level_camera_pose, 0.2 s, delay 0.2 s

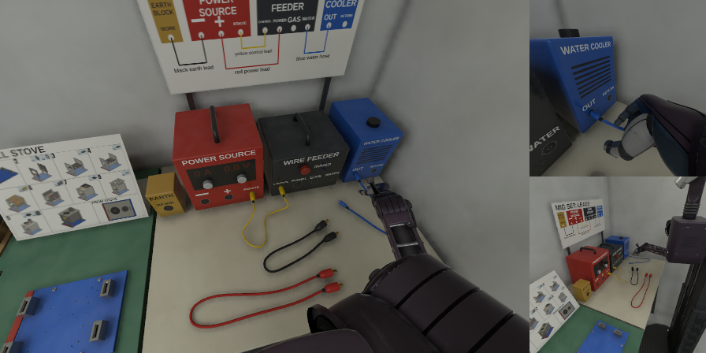R 344 597 442, -32 75 58, 89 2 46, 15, tips 12 20 104, 12 59 105, 6 36 62, -8 34 55, -18 33 50. Base. Head -27 50. Camera 699, 0 77 64, 100 0 0
R586649361468575558589502546015t500500500i500500500m500500500r500500500l500500500 B500500500 E500500

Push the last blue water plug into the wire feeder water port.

R582657352451571550572500570015t500499500l500500499
